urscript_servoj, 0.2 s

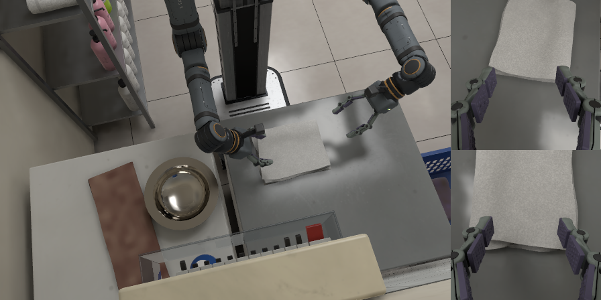R joints 9 -1 90 40 -97 96, 473 -64 88, 0 64 -76, 100 0 0, 75. L joints 2 27 100 73 -86 109, 466 174 144, 14 -73 -67, -98 -20 1, 70. Torso joints 855. Camera 867 -202 1196, -35 2 -94, 21 98 -6
servoj([0.1619, -0.0153, 1.5788, 0.6919, -1.6961, 1.6805]) # right
rq_move(75) # right
servoj([0.0385, 0.4690, 1.7422, 1.2783, -1.5059, 1.9048]) # left
rq_move(87) # left
set_torso([0.855])

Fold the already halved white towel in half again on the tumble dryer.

servoj([0.1394, -0.0131, 1.5975, 0.6847, -1.6336, 1.7572]) # right
rq_move(68) # right
